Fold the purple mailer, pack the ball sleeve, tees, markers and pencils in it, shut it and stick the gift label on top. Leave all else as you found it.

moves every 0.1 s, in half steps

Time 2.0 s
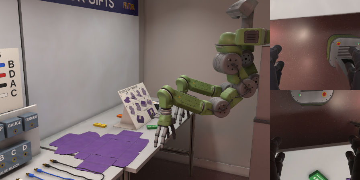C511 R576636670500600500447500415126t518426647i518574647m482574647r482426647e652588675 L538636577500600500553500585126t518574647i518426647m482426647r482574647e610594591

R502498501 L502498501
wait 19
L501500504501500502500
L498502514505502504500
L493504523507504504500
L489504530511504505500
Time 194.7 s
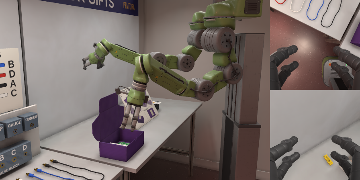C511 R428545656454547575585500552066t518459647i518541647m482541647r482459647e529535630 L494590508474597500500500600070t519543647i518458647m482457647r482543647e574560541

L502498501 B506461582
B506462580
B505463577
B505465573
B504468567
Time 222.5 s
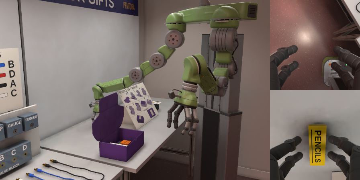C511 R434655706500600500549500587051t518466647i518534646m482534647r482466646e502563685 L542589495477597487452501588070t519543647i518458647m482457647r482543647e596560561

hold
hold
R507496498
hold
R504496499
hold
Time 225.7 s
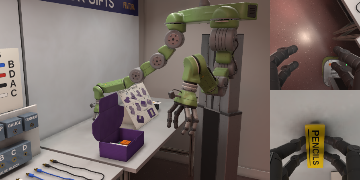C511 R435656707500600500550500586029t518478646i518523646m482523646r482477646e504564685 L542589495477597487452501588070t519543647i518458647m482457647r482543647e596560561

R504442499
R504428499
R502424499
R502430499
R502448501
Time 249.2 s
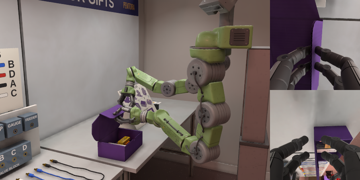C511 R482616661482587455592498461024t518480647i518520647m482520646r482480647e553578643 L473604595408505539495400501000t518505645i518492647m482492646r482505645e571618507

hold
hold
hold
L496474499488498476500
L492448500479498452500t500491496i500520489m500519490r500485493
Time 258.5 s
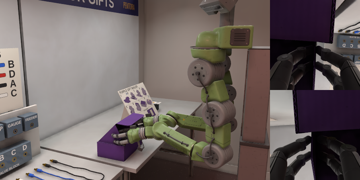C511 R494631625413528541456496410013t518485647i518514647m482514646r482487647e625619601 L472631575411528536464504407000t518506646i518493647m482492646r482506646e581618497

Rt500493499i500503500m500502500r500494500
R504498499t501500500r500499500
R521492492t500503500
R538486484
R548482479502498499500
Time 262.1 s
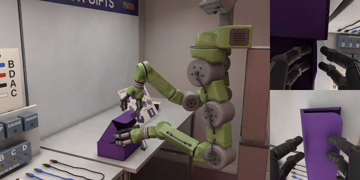C511 R490604608469594514586534462046t519469646i518530647m482531646r482469646e573588600 L477630573411528536463503407018t518518646i518484646m482483646r482516646e584617494

R502508494 L555478475487504502500t500502500i500497500m500498500r500503500
L546474470467508505500t500502500i500495500m500496500r500505500
Ri500501500 L534474468446512507500t500502500r500504500
L527472466431516509500
L525470466424516511500
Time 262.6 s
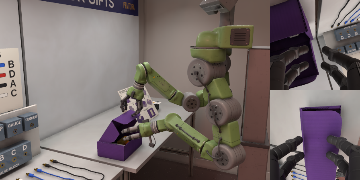C511 R490605608469594514586534462046t519469646i518531647m482531646r482469646e573589600 L487624565413537532456469416025t518520646i518479646m482480646r482520646e588613485

L525470466422516510500
L525472466420516510500
L525472466420518510500
L520474468422518510500t500503500i500497500m500497500r500504500
L498484479432526505500t500509500i500491500m500491500r500509500
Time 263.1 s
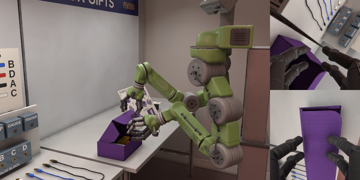C511 R490605608469594514586534462046t519469646i518531646m482531646r482469646e573589600 L494617555413548515450418471028t518522646i518478646m482478646r482522646e585612483

L471500493442536493500t500511500i500489500m500489500r500511500
L436516510456548481500i500492500
L412526524468556474500
L395530531474562469500
L388532534473566465500
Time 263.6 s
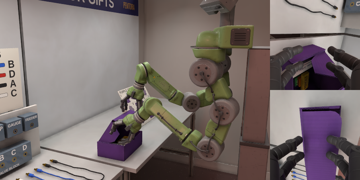C511 R490604608468594514586534462046t519469646i518531646m482531646r482469646e574589600 L473624560438572531434430528048t518532646i518468646m482468646r482532646e576614506

L385534535473568465500
L385532535473566465500
L394530533474562467500
L405526530476556470500
L420522531473552473500
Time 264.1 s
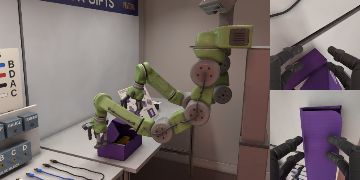C511 R490605608469594514586534462046t519469646i518531646m482531646r482469646e574589600 L446633568484592535447462576048t518532646i518468646m482468646r482532646e530601523

L437508531462552480500
L461494534450550492500
L489478536441548503500
Ri500500501 L506476543446548513500
L507490561468552518500
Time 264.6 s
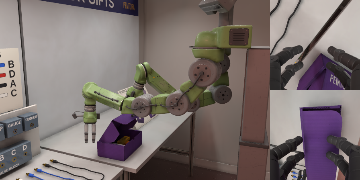C511 R490605608469594514586534462046t519469646i518531647m482531646r482469646e574589600 L439631577494600496488503599048t518532646i518468646m482468646r482532646e510578541

L500510577494558519500
L491524593520564518500
L494532598531564515500
Ri500501500 L509532590530552513500
L527528573522536509500
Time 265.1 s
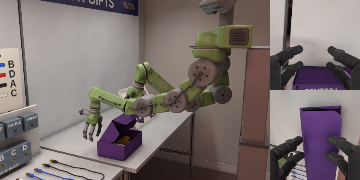C511 R490605608469594514586534462046t519469646i518531647m482531646r482469646e574589600 L438638601484597518538489592048t518532646i518468646m482468646r482532646e512580547

L543522550513518506500
L545514530
L528506512
hold
L502500499
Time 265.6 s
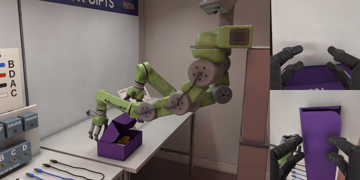C511 R490605608468594514586534462046t519469646i518531647m482531646r482469646e574589600 L444641607483596522543487589048t518532646i518468646m482468646r482532646e517586548

Ri500501499
hold
hold
hold
Ri500500501 L502496499
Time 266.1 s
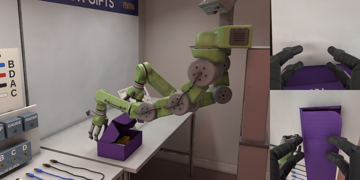C511 R490605608468594514586534462047t519469646i518532646m482531646r482469646e574589600 L444641607484596522543486589048t518532646i518468646m482468646r482532646e518586547

R502498499 L502494499
L502496499
R502500499i500499500
hold
L502498499
L509498497
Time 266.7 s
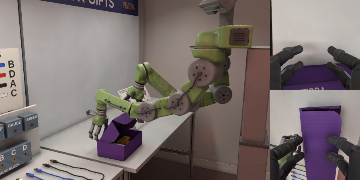C511 R490605608469594514586534462046t519469646i518531646m482531646r482469646e574589600 L445640607484596523543486589048t518532646i518468646m482468646r482532646e518586547

L519498493
L523498492
R502500499 L523498492500502500500
R507516498 L516500494
R511538497500502500500
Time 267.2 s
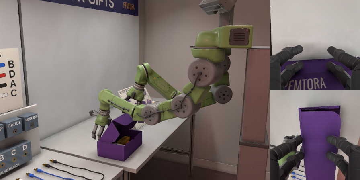C511 R491607608469594514586534462045t519469646i518530646m482531646r482469646e575590600 L449640605484596523544486589048t518532646i518468646m482468646r482532646e521589545

R511548497
R509548497
R507550498i500500501
R502552499
R498550501t500502500i500496499m500497500r500503500
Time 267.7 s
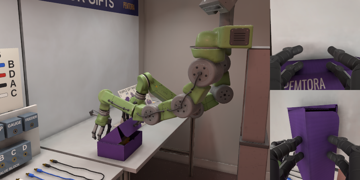C511 R492620607469594514586534462049t519468646i518533647m482533647r482468646e579598600 L449640605484596523544486589048t518532646i518468646m482468646r482532646e521589545

R495546503t500505499i500489497m500491498r500508498
R495538503t500506499i500488497m500489498r500509499
R495530503t500504499i500491498m500491498r500506499
R500526500499500498500t500499500i500499500m500498500r500500501 L504500499
R509524497t500497501i500502501m500501501r500498501
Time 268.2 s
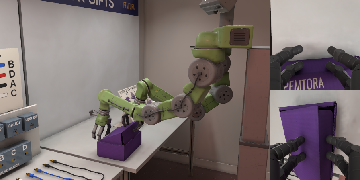C511 R492627607469594513586534461042t519472645i518530646m482531646r482472645e581602600 L449640605483596523544487589048t518532646i518468646m482468646r482531646e521589546

R514522494496500493500t500496501i500503501m500502500r500497501
R517520492495500488500t500498501i500501501
R517516492494500486500t500498500i500502500r500498500
R519516491494500486500t500498500i500502500m500502500r500499500
R519518491493500488500t500492500i500507499m500507500r500493500 Lr500501501
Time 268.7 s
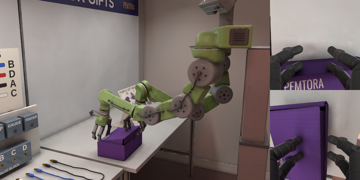C511 R496632606479597509589523460050t519468646i518533647m482533646r482466646e581601600 L449641605484596523544486589048t518532646i518468646m482468646r482532646e521589545

R517520492495500490500t500496500i500502499m500502500r500497500 Lr500501501
R512522493496500493500t500491500i500506500m500507500r500493500
R510522495498500493500t500492500i500507500m500507500r500492500
R507520496t500494500r500492500 Lr500499499
R504518499t500498500
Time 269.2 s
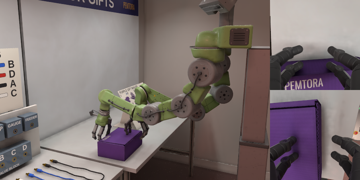C511 R499638604484598507590518459069t519457646i518542647m482542646r482456646e581602600 L450640605484596523544486589048t518532646i518468646m482468646r482532647e521589545

R502512501r500496501
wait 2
Rr500499501
Rr500500501
hold
Rr500501500 L500500500
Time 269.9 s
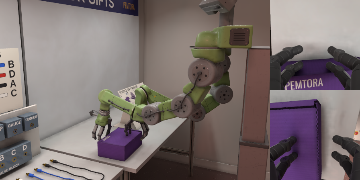C511 R499639604484598507590518460070t519457646i518543646m482543646r482455647e582603600 L449640605484596523544486589048t518532646i518468646m482468646r482532646e521589545

Rr500501500
hold
Rr500502500
hold
R502492501500498500500r500503500 L502488501
R505468506500496500500 L504462501502498501500
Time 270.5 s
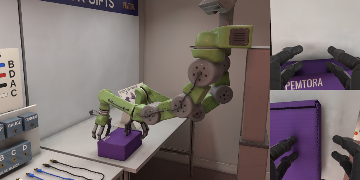C511 R499638605484598507590518460070t519457646i518543646m482543646r482456647e582603600 L449639606484596523544486589048t518532646i518468646m482468646r482532646e521589546

R514450523502486499500 L511444505503488505500t500496500i500504500m500504500r500496500
R530454553507468498500 L526448518507468511500t500490500i500510500m500510500r500490500
R544468578509452498500r500499500 L541466531512452516500t500489500i500511500m500512500r500489500
R551478594511442499500 L549480538517440522500t500497499i500505499m500505499r500496499
R555484602513438498500 L552488543522434523500t500499500i500501500m500501500r500500501
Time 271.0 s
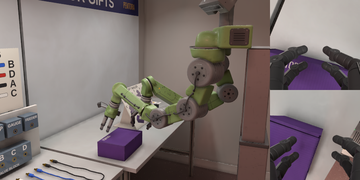C511 R508628623482598507598519498070t519457646i518543646m482543646r482457647e588598604 L457629612462590522509480598029t518523646i518478646m482477646r482523646e531594546

R555486604513438498500 L552490543528434525500i500499500m500499500r500501500
R553486603516438496500 L552492543532436526500t500495499i500506499m500506499r500494499
R552484601516438496500 L553494541534440525500t500500501i500500501m500500501r500499500
R552484601516438496500 L552492543538442526500t501500500i500501500m500501500r500499500
R554486599516438496500 L550492542544444528500t500496499i500505499m500505499r500495499
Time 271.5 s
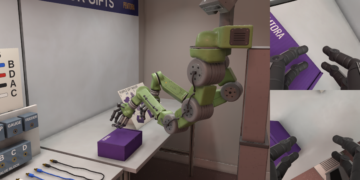C511 R520625648479598508586514549070t519457646i518543646m482543646r482457647e595594608 L468627623434573517469452582027t518522647i518479646m482478646r482521646e547602548

R555486602518438497500 L552492543548446529500t500499500i500501500m500501500r500500501
R553484601518438497500 L553492541552450528500t500496499i500506499m500506499r500495499
R551484596518440497500 L551492540554454529500t500501501i500498501m500499501r500501501
R546486585515446498500 L549494539555460531500
R536488567513458498500 L549494539555464531500
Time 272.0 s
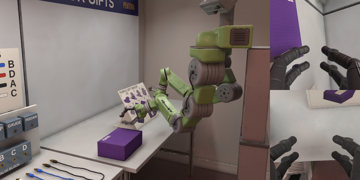C511 R534621677476597509544503590070t519457646i518543646m482543646r482457647e595589615 L482624636410541510463412528023t518520646i518481646m482481646r482519646e557604554

R519492533 L544494536552470528500
R507496506504494499500 L532492526542478521500m500499500
R501498496 L517496511522488511500
hold
hold
